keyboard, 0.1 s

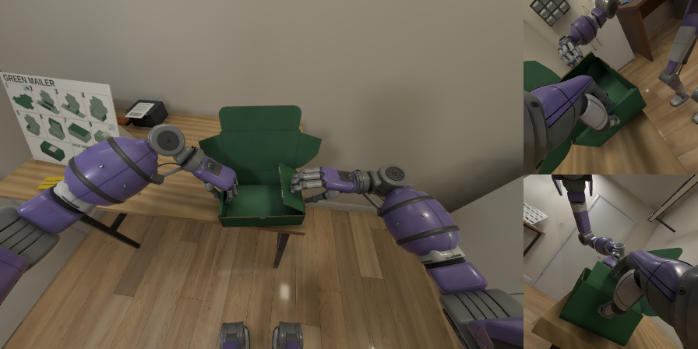R 113 420 257, -75 66 2, -66 -75 1, 62, tips 15 8 124, 21 87 125, 4 85 125, -12 85 122. L -109 450 266, 0 100 0, -99 0 17, 3, tips 18 -35 124, 22 -53 125, 8 -51 124, -12 -48 120. Base. Head 0 52. Camera 1307, 0 79 62, 100 0 0

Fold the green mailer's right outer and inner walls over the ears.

R> a3 f3 w2 q1 l4 x9 L> x3
